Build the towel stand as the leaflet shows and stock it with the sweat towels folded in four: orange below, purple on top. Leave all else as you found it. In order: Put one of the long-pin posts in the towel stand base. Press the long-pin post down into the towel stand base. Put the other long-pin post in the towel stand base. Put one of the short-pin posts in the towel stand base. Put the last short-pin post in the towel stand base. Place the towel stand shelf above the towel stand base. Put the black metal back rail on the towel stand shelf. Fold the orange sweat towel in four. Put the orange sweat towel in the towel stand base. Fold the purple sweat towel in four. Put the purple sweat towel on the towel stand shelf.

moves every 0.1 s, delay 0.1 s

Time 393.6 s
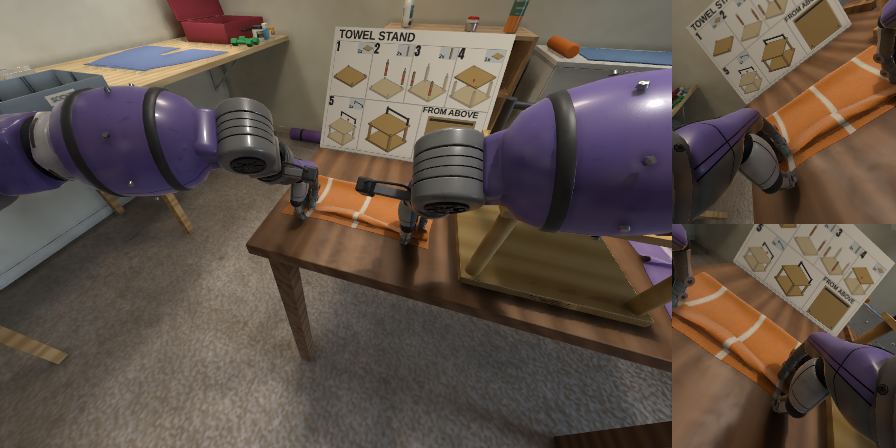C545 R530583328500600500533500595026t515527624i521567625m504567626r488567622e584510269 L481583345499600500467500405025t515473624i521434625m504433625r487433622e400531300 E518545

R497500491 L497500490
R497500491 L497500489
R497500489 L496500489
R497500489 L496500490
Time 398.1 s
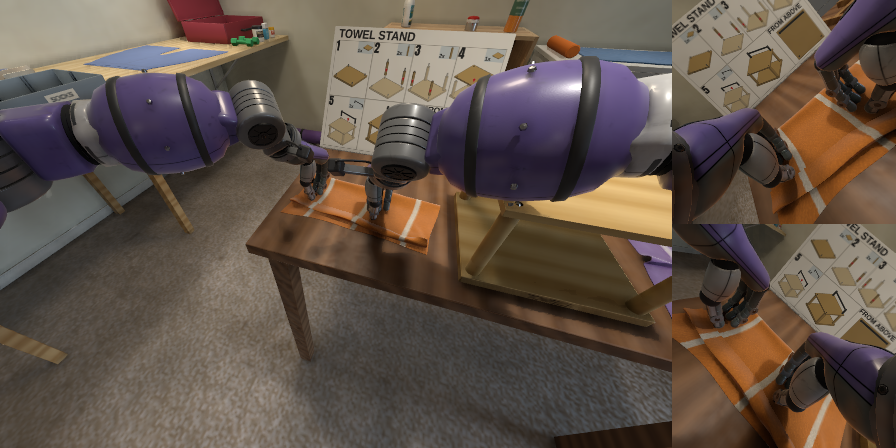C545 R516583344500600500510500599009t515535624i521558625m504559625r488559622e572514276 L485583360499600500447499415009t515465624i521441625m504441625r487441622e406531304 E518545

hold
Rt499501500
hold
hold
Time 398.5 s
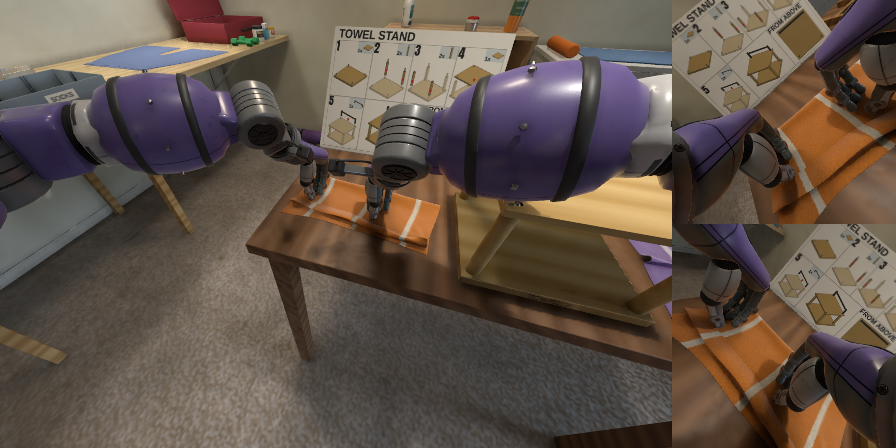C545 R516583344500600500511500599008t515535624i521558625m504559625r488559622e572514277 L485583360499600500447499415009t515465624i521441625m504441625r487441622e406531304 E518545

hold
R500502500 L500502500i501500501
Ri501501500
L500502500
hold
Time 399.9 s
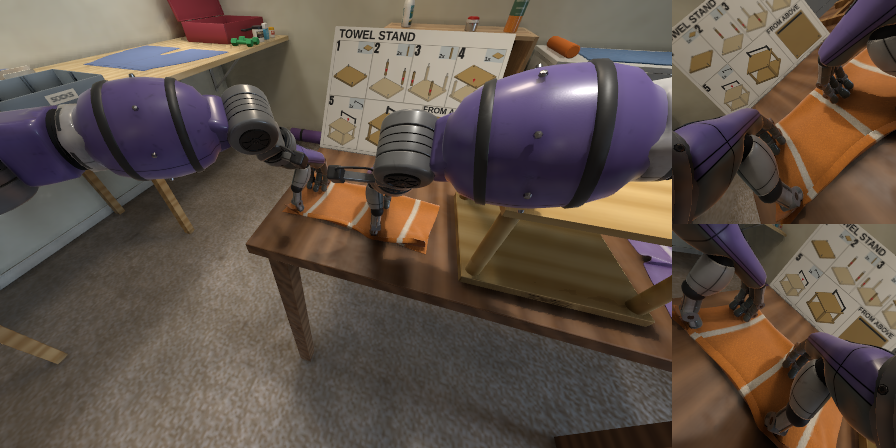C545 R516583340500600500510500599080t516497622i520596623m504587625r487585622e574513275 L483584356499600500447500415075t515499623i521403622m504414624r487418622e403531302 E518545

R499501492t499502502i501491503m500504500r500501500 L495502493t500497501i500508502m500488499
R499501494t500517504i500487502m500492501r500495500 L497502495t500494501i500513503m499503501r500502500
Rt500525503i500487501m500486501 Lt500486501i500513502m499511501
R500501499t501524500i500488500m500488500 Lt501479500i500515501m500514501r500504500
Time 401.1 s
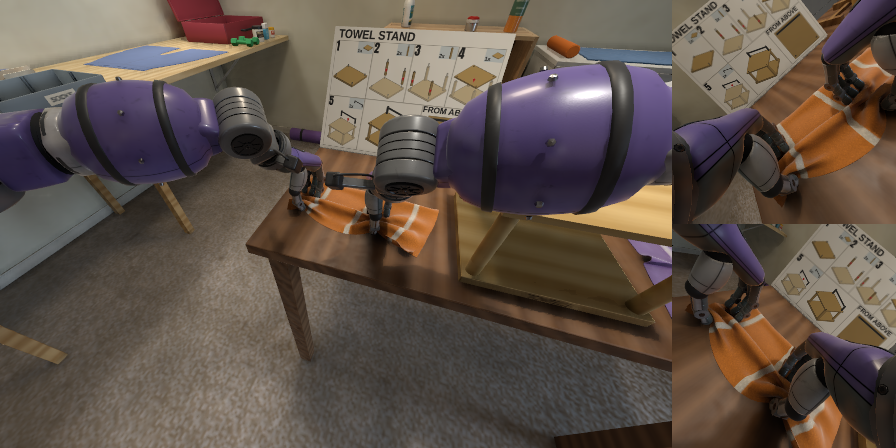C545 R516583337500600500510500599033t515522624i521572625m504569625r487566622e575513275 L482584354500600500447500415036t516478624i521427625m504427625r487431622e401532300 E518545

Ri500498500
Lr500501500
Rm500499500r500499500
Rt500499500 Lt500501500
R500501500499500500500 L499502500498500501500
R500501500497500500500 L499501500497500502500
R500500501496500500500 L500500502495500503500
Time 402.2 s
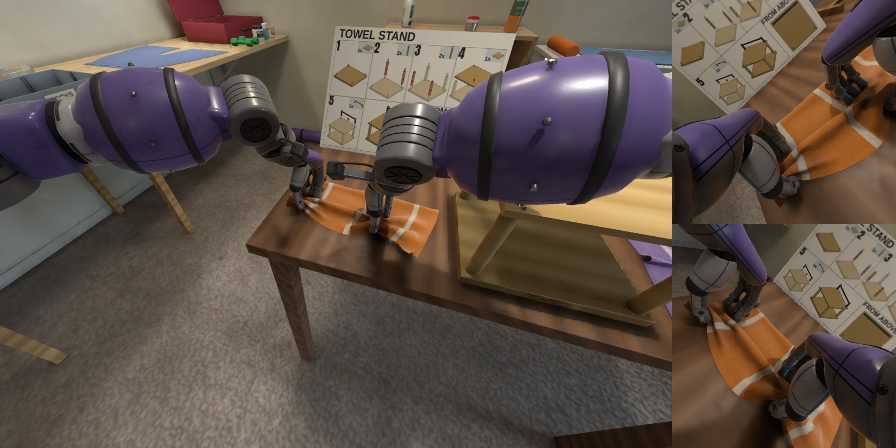C545 R516583337499600493511507599034t515520624i521571625m504567625r487564622e574513275 L482583354494599492447490416036t515480624i521429625m504429625r487433622e405530303 E518545

R500498504495500501500 L503499506497500502500
R501498507495500501500 L504499507
R503498512496500500500 L504499509498500501500e509495505
R504499514497500500500r500499500 L503499510
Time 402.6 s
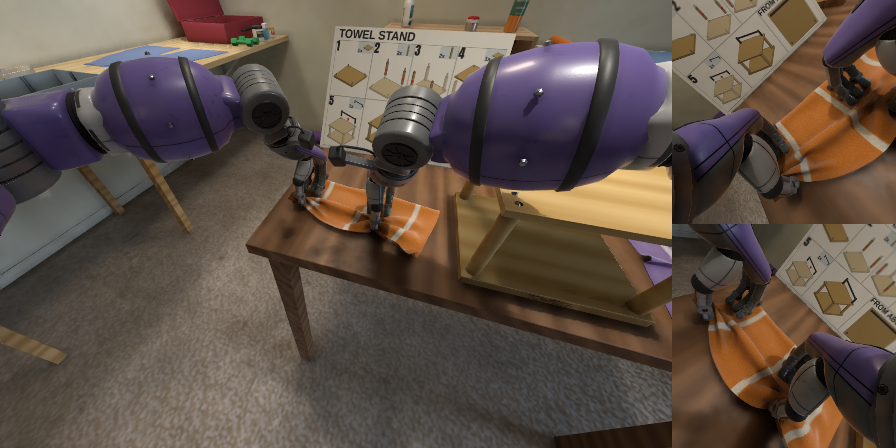C545 R516582339498599485511515598033t515520624i521570625m504567625r487564622e572513276 L483582356491599487448484416036t515480624i521429625m504429625r487433622e409530305 E518545

R505499514t500497500i500506500m500509500r500509500 L502499510499500501500t500505500i500493500m500493500r500488500
R504500512499500500500t500491500i500512500m500513500r500515500 L502500507t500510500i500487500m500487500r500487500
R503499509499500500500t500487500i500516500m500513501r500521500 L502500506t500513501i500486500m500486500r500482500
R502500505m500512500 L501500504500500500500
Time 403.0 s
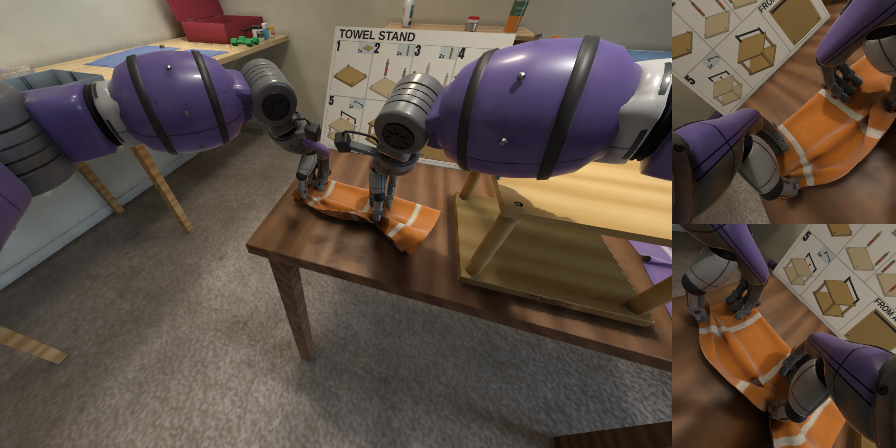C545 R518582345498598481511519598048t515515624i521579625m504577625r487575622e569515278 L484582360490598484448481417052t515487624i521420625m504419625r487422622e413529308 E518545

Rm500508500r500509500 Li500494500m500495500
Rr500504500 L500501500i500495500
Rt500499500m500503500 Lm500498500
hold
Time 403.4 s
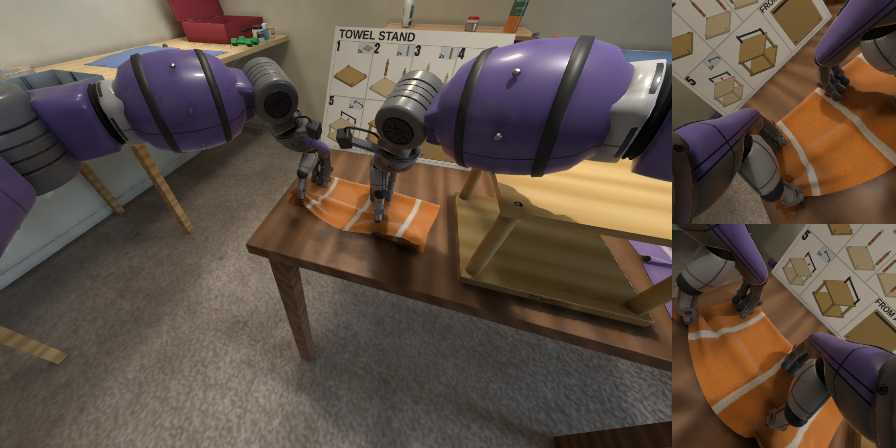C545 R518582346498598481511519598064t515507624i521586625m504586625r487587622e569515278 L484582361490598485448482417066t515494625i521414625m504413625r487413622e413529308 E518545

Lm500499501
Ri500501500
hold
Ri500501501m500502501
R500499501t500504500i500496500m500497500r500497500 L500500500t500497500i500503500m500503500r500503500
R500495501t500506500i500495500m500495500r500495500 L500493500t500496500i500505500m500505500r500505500
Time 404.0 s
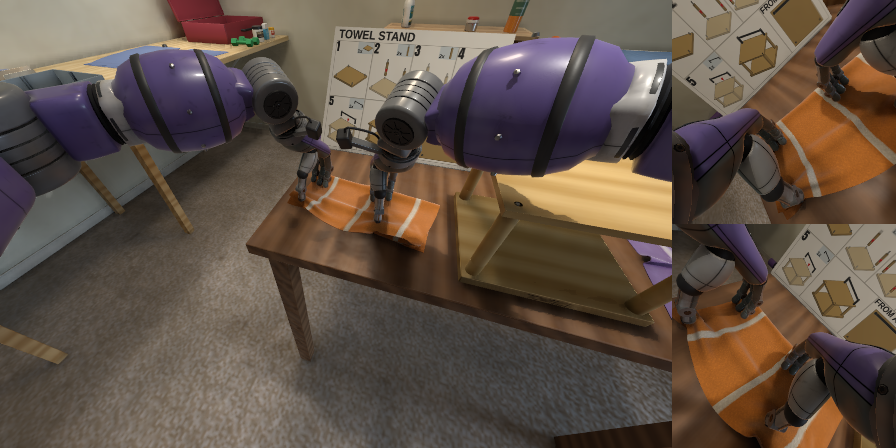C545 R518582346498598482511519598065t515507624i521587626m504587625r487587622e569515278 L484582361490598485448482417067t515494625i521412625m504413626r487413622e413529308 E518545

R500489500 L500485501499501500500t500496500i500506500
R500482499501501500500t500505500i500496500m500495500r500495500 L500477500500505499500t500496500i500506500m500505500r500505500
R501478498502502500500m500499500r500494500 L499474499500509497500t500496500m500504500
R501476498504503499500t500510500i500494500m500498500r500494500 L498473499500513496500t500496500
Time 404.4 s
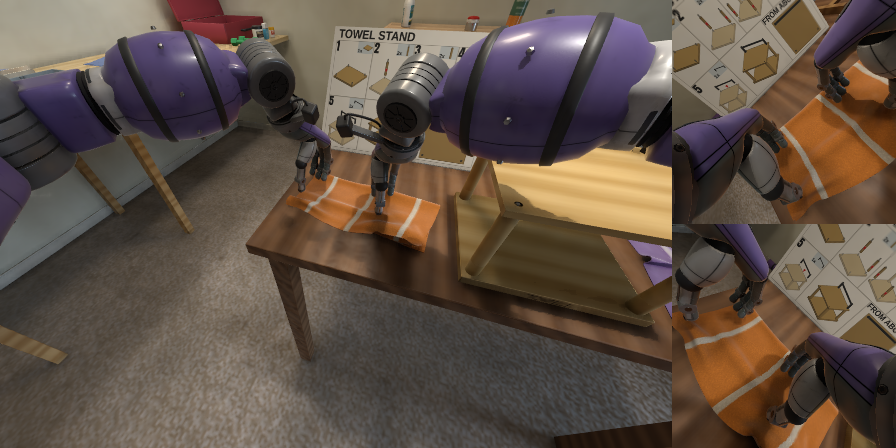C545 R518576346498598482512518598053t515513624i521581625m504581625r487581622e570513278 L484575361490598485444482419055t515489625i521419625m504419626r487419622e413527308 E518545

R501476498505504499500t500502500i500498500r500500499e501481494 L498475499500514495500t500496500i500503500r500505500
R501477497506505499500t500508499i500495499m500496499r500502500 L498476499500514495500t500488499i500508500m500504499r500500499e495494497
R502477496506505499500t500496500i500502500m500499500 L497476499500514495500t499500500i500500501m500500499r500499500e497493498
R502477495505505498500 L497476500500514495500i500497500m500499500e499494499
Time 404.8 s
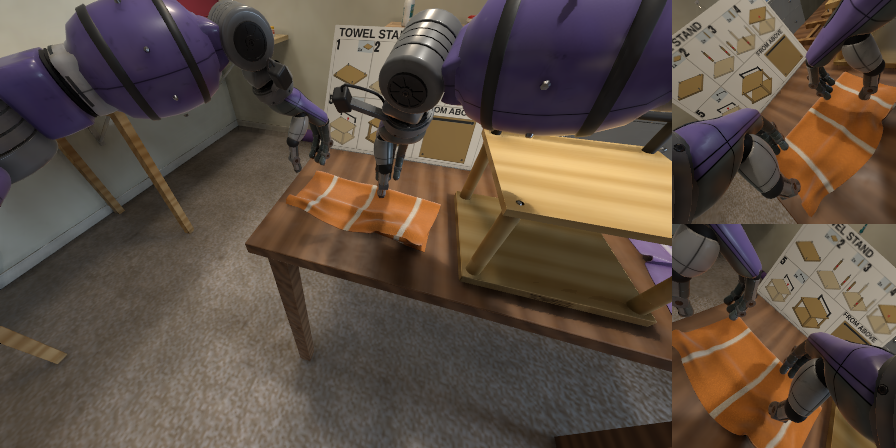C545 R519566345499600490518510598042t515520624i521576625m504578625r487580622e571505275 L484564361494599487428487432042t516481624i521425625m504423625r487422621e411524306 E518545

R503478494505505498500 L496479500500515495500i500496500
R503477492506505499500 L496480500500515495500t500502500
R504476491506504499500 L495482499500514495500
R504476491505504499500e507493493 L495484499500514495500
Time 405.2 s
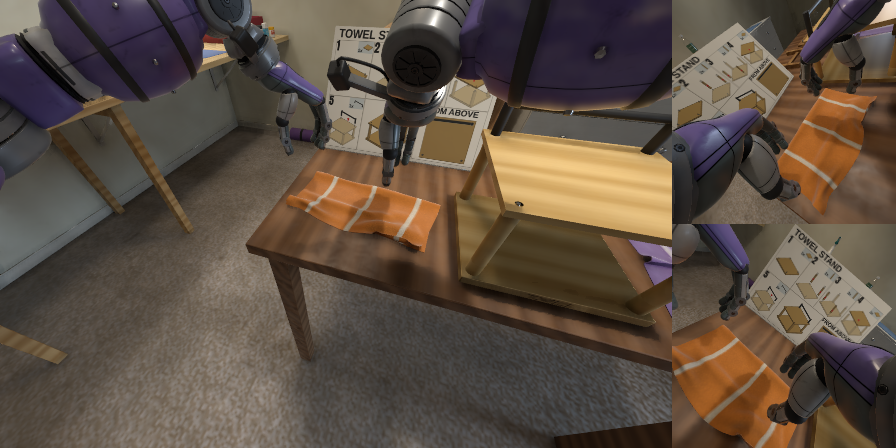C545 R520556342500600499525501597049t515515624i521579625m504579625r487580622e572499271 L482555361499599488414493450050t515486625i521421626m504421625r487420622e410523306 E518545

R504478492505505499500e508500496 L494486499500514496500
R504482493505504499500e508504498 L495489500500512496500
R504486494504503499500e506504498 L496492500499510497500
R503490495502502499500e504502498 L497495499499507498500
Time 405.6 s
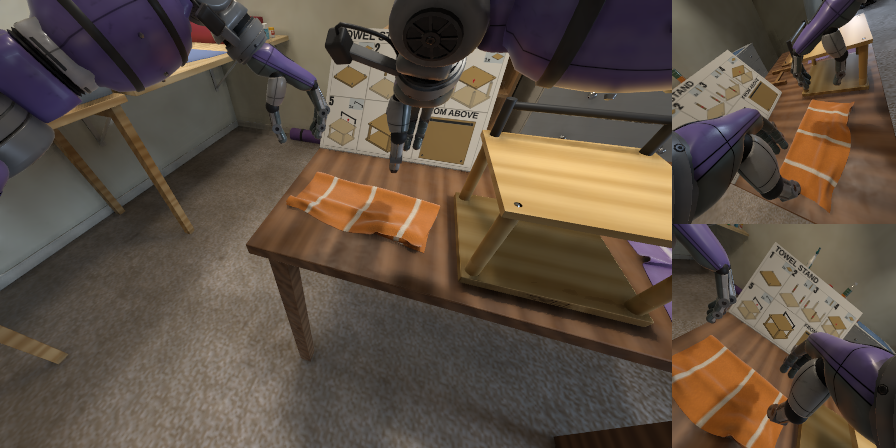C545 R522547339502600507531493595049t515515624i521579625m504579625r487580622e576498269 L480549360503599487405499468050t515486625i521421626m504421625r487420622e411523307 E518545

R503493497501502499500 L498497500500505499500
R501495498 L499498500
hold
hold
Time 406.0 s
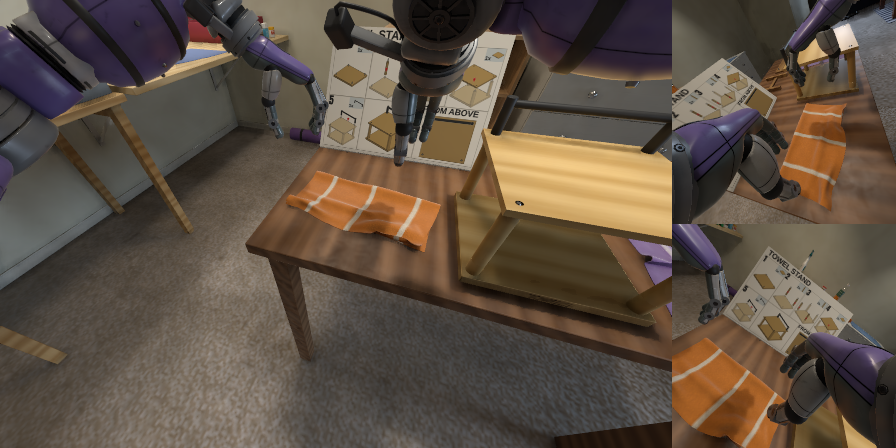C545 R523544338503600508533491594049t515515624i521579625m504579625r487580622e577497268 L480548360504599487404500473050t515486625i521421626m504421625r487420622e412523307 E518545

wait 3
B500502498
B500505495
B499510492
B499514490
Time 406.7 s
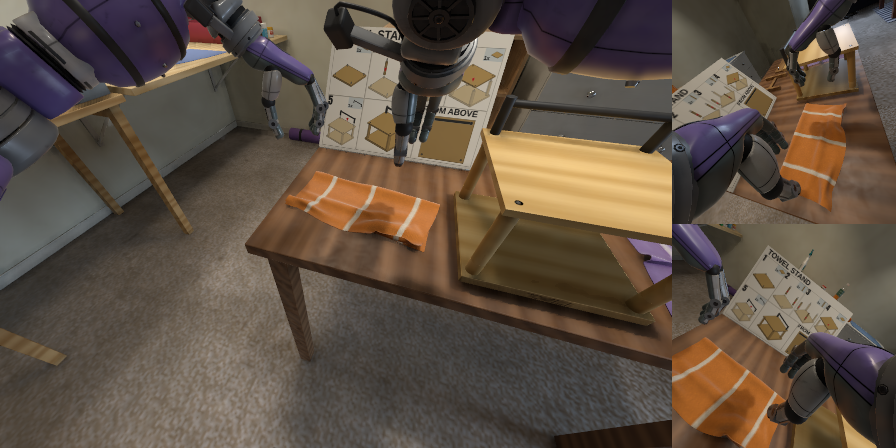C545 R523544338503600508533491594049t515515624i521579625m504579625r487580622e576497268 L479548360503599487404500473050t515486625i521421626m504421625r487420622e411523307 E518545

B499517487
B499520484
B499524480
B499526478
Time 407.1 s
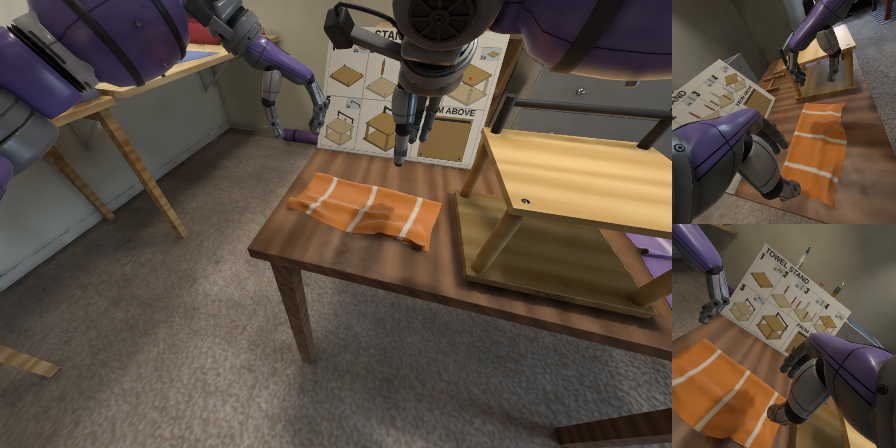C545 R523545338503600508533491594049t515515624i521579625m504579625r487580622e576497268 L479548360503599487404500473050t515486625i521421626m504421625r487420622e411523307 E518545

B499529476
B499532475
B499534473
B499536471
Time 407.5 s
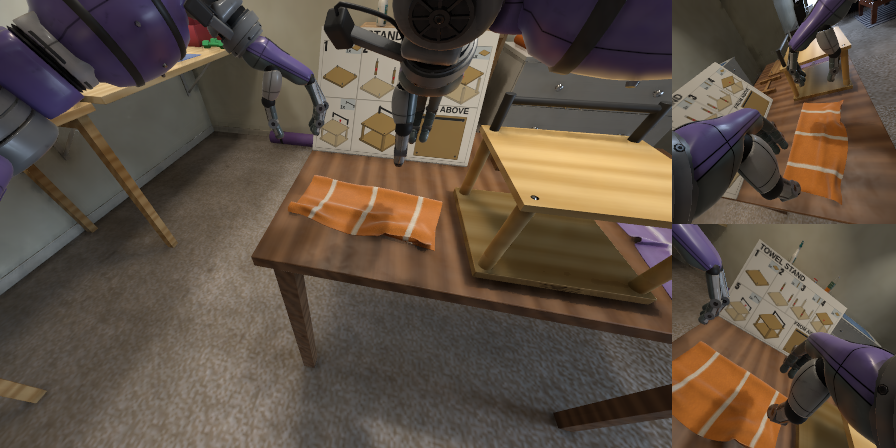C545 R523545338503600508533491594049t515515624i521579625m504579625r487580622e576497268 L479548360503599487404500473050t515486625i521421626m504421625r487420622e411523307 E518545

B498538469
B498538469
B499539469
B499540468
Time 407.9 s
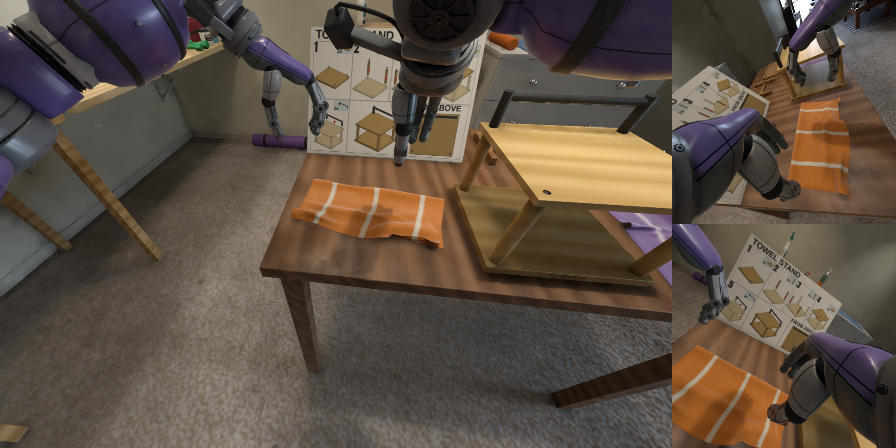C545 R523545338503600508533491594049t515515624i521579625m504579625r487580622e577497268 L480548360503599487404500473050t515486625i521421626m504421625r487420622e412523307 E518545

B499540468
B499539468
R500500500 B499538469
B498538469
